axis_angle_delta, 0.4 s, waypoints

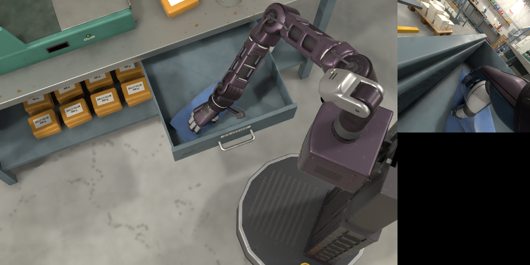R 432 -43 721, 1 2 -100, 58 81 2, 55, tips 12 6 104, 18 73 105, 4 73 105, -11 73 102, -23 75 92. Camera 147 503 2571, 15 -27 -95, -91 -41 -3

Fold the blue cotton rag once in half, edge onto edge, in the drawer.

position: 0.0 0.0 -0.2; rotation: -0.66 0.75 -0.11 0.3; gripper: 5.5; thumb: 0.1 -0.4 0.0; index: 0.0 0.5 0.0; middle: -0.1 0.3 0.1; ring: 0.0 0.5 0.0; little: 0.0 0.4 -0.1
